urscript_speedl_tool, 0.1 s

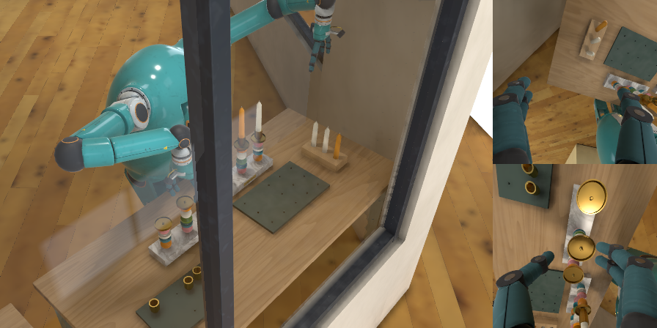R -183 1209 1206, 0 100 0, -88 0 48, 63, tips 0 -40 145, 12 40 147, -12 39 147. L 277 1037 1753, 0 100 0, -44 0 -90, 126, tips 0 75 145, 12 -74 147, -12 -74 147. Base. Camera 1432, 1 67 75, 100 -1 0

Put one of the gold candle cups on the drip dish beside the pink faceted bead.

speedl(in_tool([0.094, -0.113, 0.000, 0.02, 0.00, 0.17]), a=5) # right
rq_move(127) # right
set_thumb([0.000, 0.000, 0.000]) # right
set_index([0.000, 0.000, 0.000]) # right
set_middle([0.000, 0.000, 0.000]) # right
speedl(in_tool([0.000, 0.000, 0.000, 0.00, 0.00, 0.00]), a=5) # left
rq_move(0) # left
set_thumb([0.000, 0.000, 0.000]) # left
set_index([0.000, 0.000, 0.000]) # left
set_middle([0.000, 0.000, 0.000]) # left
set_base([0.000, 0.000, 0.00])
